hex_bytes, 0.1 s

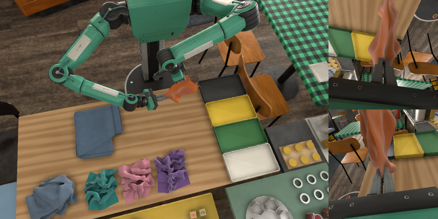R 43 1111 575, 88 32 35, 36 1 -93, 4. L 127 966 609, 44 89 11, -24 0 97, 4. Base. Camera 1293, 3 91 41, 100 -3 0

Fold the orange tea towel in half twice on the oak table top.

7FF7ED7B47D175581DF657FF7FF83A80787A7FDF70800800800
